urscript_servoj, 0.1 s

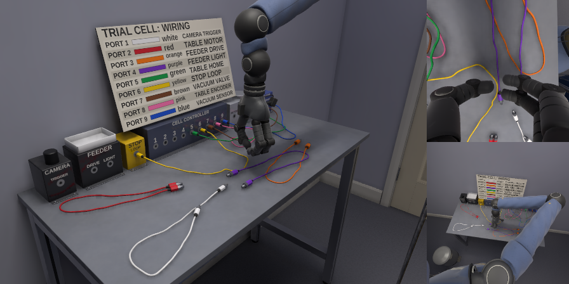R joints 89 59 -114 125 -70 -15 12, 552 -345 62, 0 -1 -100, -77 64 -1, 14, tips 0 -19 158, 15 18 160, -15 17 160. Torso joints 789. Camera 329 552 505, 33 -85 -41, -93 -36 0
servoj([1.5580, 1.0383, -1.9922, 2.1734, -1.2177, -0.2558, 0.2141])
rq_move(232)
set_thumb([0.000, -0.019, 0.158])
set_index([0.015, 0.018, 0.160])
set_middle([-0.015, 0.017, 0.160])
set_torso([0.789])

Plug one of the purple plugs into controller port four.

servoj([1.5512, 1.0432, -1.9947, 2.1706, -1.2110, -0.2616, 0.1963])
set_index([0.015, 0.017, 0.160])
